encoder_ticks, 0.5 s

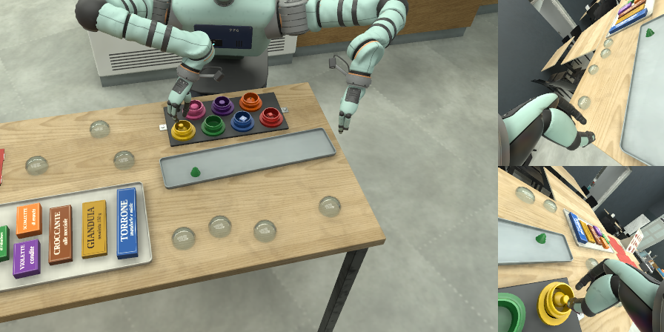R joints 138 55 -96 121 -136 119 -90, 518 -106 872, 0 0 -100, 77 -64 0, 8, tips 12 25 105, 13 55 106, 5 37 62. L joints 135 100 -100 105 118 -68 38, 597 338 932, 0 0 -100, -97 26 0, 8, tips 13 -25 105, 13 -54 106, 5 -37 62. Torso joints 73. Base. Camera 1514 69 1822, -65 2 -76, -1 100 3
3613,2675,960,3424,503,3404,1027,8,12,25,105,13,55,106,5,37,62,3582,3184,912,3243,3386,1270,2480,8,13,-25,105,13,-54,106,5,-37,62,73,0,0,2048

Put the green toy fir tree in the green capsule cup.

3614,2655,954,3361,507,3388,993,18,12,18,105,12,60,106,5,36,62,3582,3183,912,3242,3386,1270,2479,9,13,-25,105,13,-54,106,5,-37,62,73,0,0,2048
